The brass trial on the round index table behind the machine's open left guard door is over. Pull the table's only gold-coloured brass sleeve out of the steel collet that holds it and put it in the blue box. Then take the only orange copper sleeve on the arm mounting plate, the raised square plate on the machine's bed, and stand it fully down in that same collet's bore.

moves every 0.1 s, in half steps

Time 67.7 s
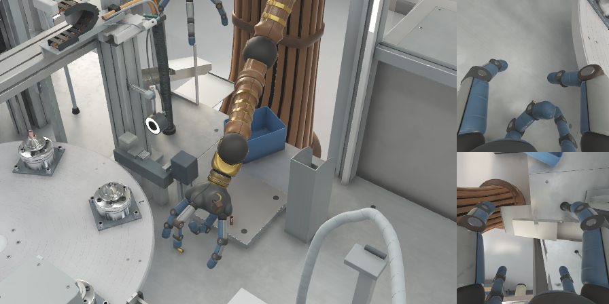C542 R470740670500600500400500493195t500390679i609500679m500609679r391500679e556712713 L474806494459573445448432448008t500553672i582500684m500526614r419500686e526746634

L492504515504498501500i494500501r506500501e507502496
L490502515504496501500t500507502i494500500r506500500e505500496
L490502515504496501500t500506502i494500500r506500500e505500496
L490502515504498501500t500505502i494500500r506500500e505500496
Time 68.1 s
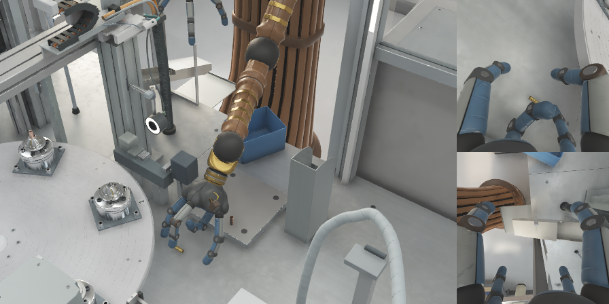C542 R470740670500600500400500493195t500390679i609500679m500609679r391500679e556712713 L472807496460574447450433445018t500563676i575500685m500526614r426500686e527748635

L492504515504498501500t500504502i494500500r506500500e505502496
L492504515502498501500t500504502i494500500r506500500e506502498
L492504515502498501500t500504502i494500500r506500500e506500498
L490504515502498501500t500504501i494500500r506500500
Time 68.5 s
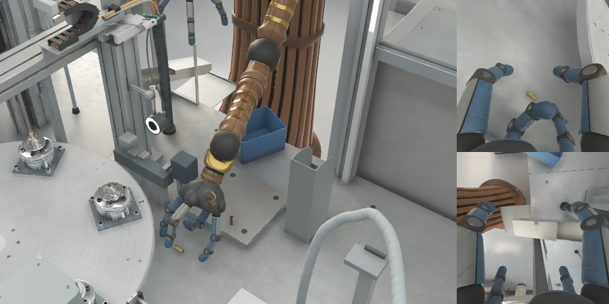C542 R470740670500600500400500493195t500390679i609500679m500609679r391500679e555712713 L470808499460575448451434442024t500569678i568500685m500526614r433500686e528749636

L490504517502498501500t500503501i494500500r506500500
L490504517t500502500i494500499r506500499
L492504515502500499500i494500500r506500500e503500497
L493502510502498499500i494500500r506500500e504498493
